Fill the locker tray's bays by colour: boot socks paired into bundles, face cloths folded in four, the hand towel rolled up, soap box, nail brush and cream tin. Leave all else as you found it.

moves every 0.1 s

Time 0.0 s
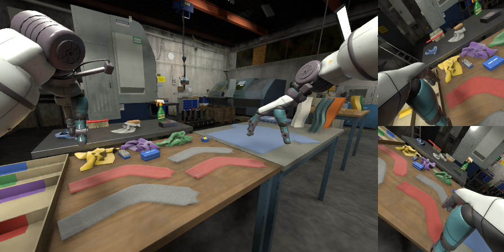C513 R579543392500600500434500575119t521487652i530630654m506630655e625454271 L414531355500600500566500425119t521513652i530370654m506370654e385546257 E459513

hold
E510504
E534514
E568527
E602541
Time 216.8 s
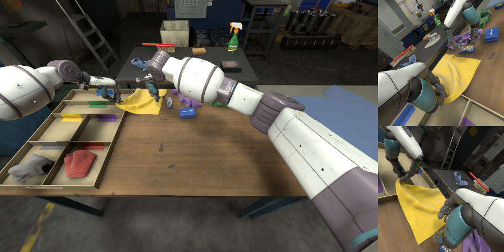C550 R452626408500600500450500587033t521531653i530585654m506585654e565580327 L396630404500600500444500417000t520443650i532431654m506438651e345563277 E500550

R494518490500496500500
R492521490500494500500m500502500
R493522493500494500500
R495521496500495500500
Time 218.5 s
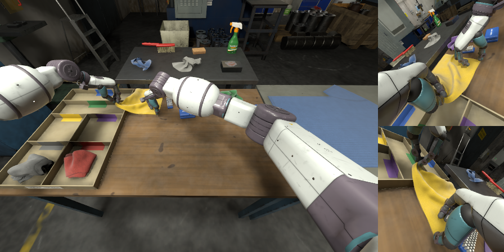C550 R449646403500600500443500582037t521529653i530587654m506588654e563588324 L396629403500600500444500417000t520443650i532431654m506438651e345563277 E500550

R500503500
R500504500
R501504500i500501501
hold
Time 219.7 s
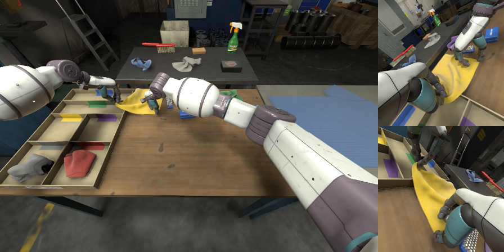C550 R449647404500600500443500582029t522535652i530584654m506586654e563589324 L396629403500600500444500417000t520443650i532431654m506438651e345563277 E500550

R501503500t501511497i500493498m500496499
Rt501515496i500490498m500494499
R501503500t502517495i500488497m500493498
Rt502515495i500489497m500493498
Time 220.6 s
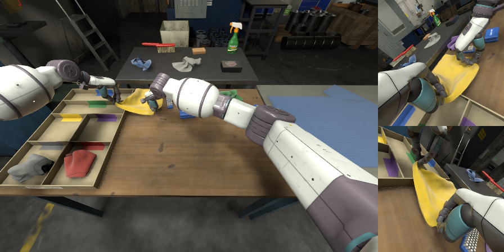C550 R449647404500600500443500582000t523555648i529569652m506575652e563589324 L396629403500600500444500417000t520443650i532431654m506438651e345563277 E500550

R500504500t499493503
Rt499493503i500503502
Rt499493502i500504501
R501504500t499491503i501505502m500502502
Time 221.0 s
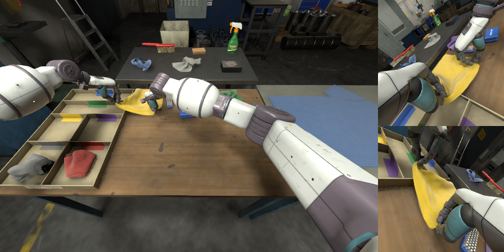C550 R449647404500600500443500582002t522549650i529570653m506574653e563589324 L396629404500600500444500417000t520443650i532431654m506438651e345563277 E500550

Ri501505502m500503502
Rt500499501i500501501m500501501
R500504500t501507499i500496499m500499500
Rt501513496i500492497m500497499
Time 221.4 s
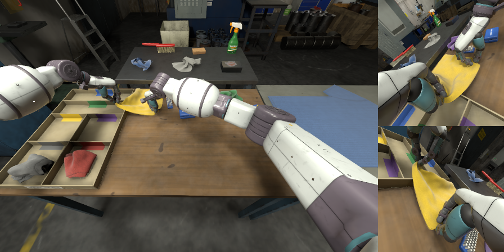C550 R449647404500600500443500582004t522548652i530571654m506575653e563589324 L396629404500600500444500417000t520443650i532431654m506438651e345563277 E500550

Rt502520492i499487495m500494498
Rt502517493i499488496m500493498
Rt502515494
Rt502515494i500489496
Rt502516493i500488495m501495498
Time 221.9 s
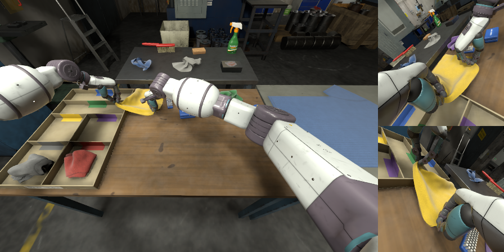C550 R449647404500600500443500582000t522557649i530566652m506570652e563589324 L396629403500600500444500417000t520443650i532431654m506438651e345563277 E500550

Rm501495498
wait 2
R501501500 L501500500
R501498500 L502499500
R501493500 L502497500
R501488500m500497499 L501496500
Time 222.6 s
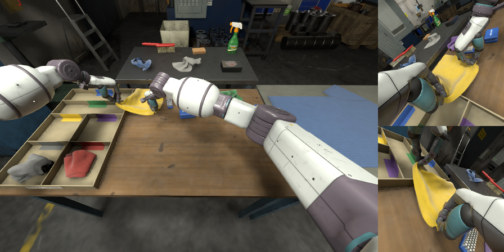C550 R449646403500600500443500582000t522558649i530566652m506567651e564589324 L397629403500600500444500417000t520443650i532431654m506438651e345562277 E500550

R501484500 L501494499
R501483499 L501494498
R500483498 L501493498
R500482497 L501492497
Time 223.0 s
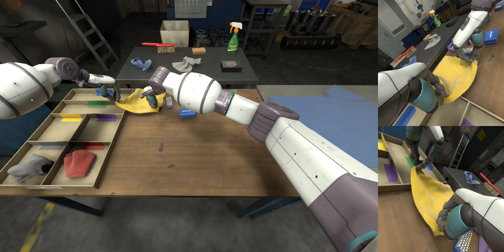C550 R449639403500600500443500582000t521558649i530566652m506567651e565586325 L398626403500600500445500417000t520443650i532431654m506438651e344562276 E500550

R500480497e504489504 L502490498
R501478497e505487504 L503489498
R501477497 L502488498
R501477497 L501487497
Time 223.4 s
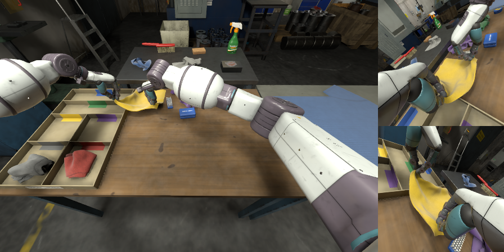C550 R450631402500600500443500582000t521558649i530566652m506567651e567582326 L398622402500600500444500417000t520443650i532431654m506438651e344560276 E500550

R501475497 L501486498
R502474497 L502484499
R502474496 L502482498e498491500
R504474497 L502481497
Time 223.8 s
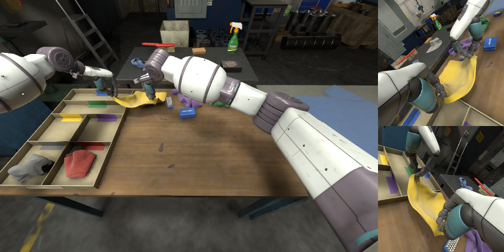C550 R450621400500600500443500582000t521558649i530566652m506567651e568578327 L399616401500600500444500417000t520443650i532431654m506438651e343558275 E500550

R503473497 L501481496
R502473497e504485504 L501481496
R501474496e504484504 L500481496
R502473496 L500481496
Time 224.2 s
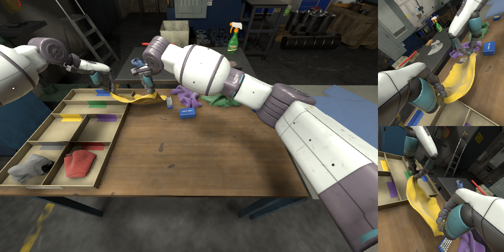C550 R451610399500600500443500582000t521558649i530566652m506566651e570573329 L399608400500600500444500417000t520443650i532432654m506438651e342555274 E500550

R502474495 L501480496
R503475495 L503479495
R504476494 L504479494
R503476493 L504480493
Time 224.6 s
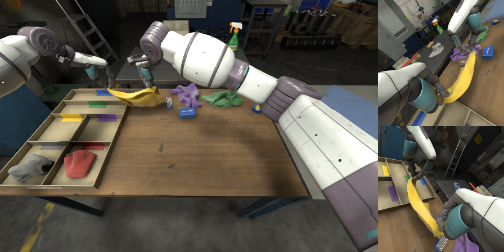C550 R453600397500600500443500582000t521558649i530566652m506566651e571569330 L400600398500600500445500417000t520443650i532432654m506438651e341553273 E500550

R504477492 L504479492
R505476491 L504478490
R506476491e508486502 L505477489
R506476491 L506476488e496489495
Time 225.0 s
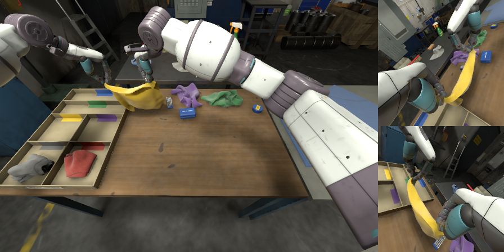C550 R455590394500600500443500582000t521558649i530566652m506566651e574564331 L402591394500600500445500417000t520443650i532432654m506438651e340550271 E500550

R505477489 L506476489
R505478489 L505476491
R505482490 L504479492
R505488493 L504483494
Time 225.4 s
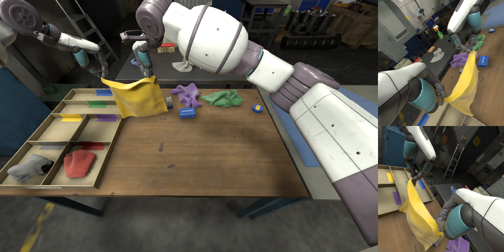C550 R457581389500600500443500582000t521558649i530566652m506566651e576560331 L404581390500600500445500417000t520443650i532432654m506438651e338546269 E500550

R503494496 L502491496
L501497499
hold
L500500501
